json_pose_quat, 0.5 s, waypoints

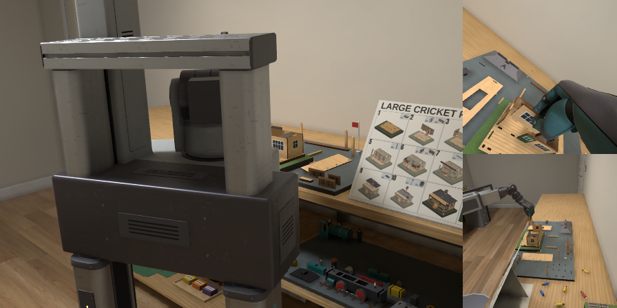R 697 174 215, 2 -1 -100, 89 -45 2, 0, tips 15 39 122, 24 54 121, 6 54 123, -8 29 66, -17 31 58. Base. Camera -973 -523 550, 87 41 -27, 42 -91 -5
{"arm": {"position": [0.697, 0.174, 0.215], "rotation": [0.008, 0.851, 0.525, 0.004], "gripper": 0.000, "thumb": [0.015, 0.039, 0.122], "index": [0.024, 0.054, 0.121], "middle": [0.006, 0.054, 0.123], "ring": [-0.008, 0.029, 0.066], "little": [-0.017, 0.031, 0.058]}, "base": [0.000, 0.000, 0.000]}

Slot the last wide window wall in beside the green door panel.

{"arm": {"position": [0.693, 0.186, 0.135], "rotation": [0.005, 0.851, 0.526, 0.003], "gripper": 0.001, "thumb": [0.016, 0.046, 0.119], "index": [0.023, 0.051, 0.120], "middle": [0.006, 0.050, 0.121], "ring": [-0.009, 0.029, 0.065], "little": [-0.016, 0.031, 0.060]}, "base": [0.000, -0.001, 0.000]}
